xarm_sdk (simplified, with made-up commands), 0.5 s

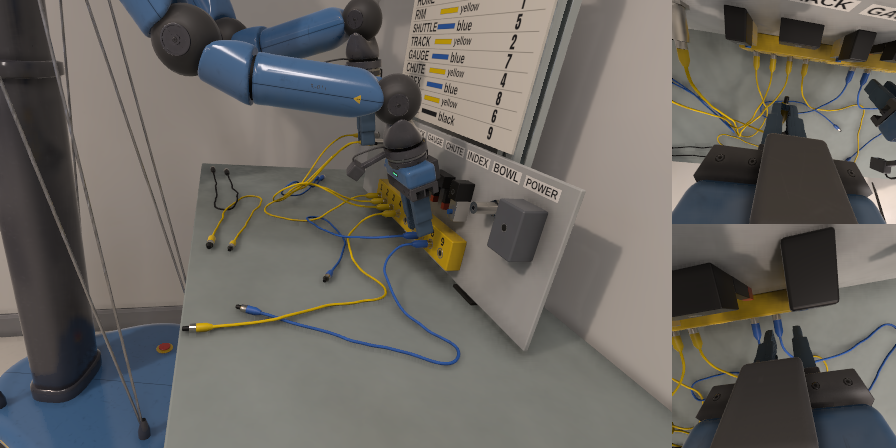R 690 -208 104, 36 10 -93, 26 -96 0, 25. L 593 -18 210, 18 4 -98, 20 -98 0, 10. Base. Camera 505 -876 362, 5 92 -38, 99 -1 12
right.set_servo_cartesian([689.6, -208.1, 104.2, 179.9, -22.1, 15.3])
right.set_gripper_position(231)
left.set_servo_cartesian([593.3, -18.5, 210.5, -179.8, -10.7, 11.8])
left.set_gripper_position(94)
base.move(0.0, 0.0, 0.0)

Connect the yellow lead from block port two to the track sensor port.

right.set_servo_cartesian([689.8, -208.2, 103.8, 180.0, -22.1, 15.3])
left.set_servo_cartesian([642.6, -15.3, 193.2, -179.8, -10.7, 14.3])
left.set_gripper_position(0)
base.move(0.1, 0.0, 0.0)
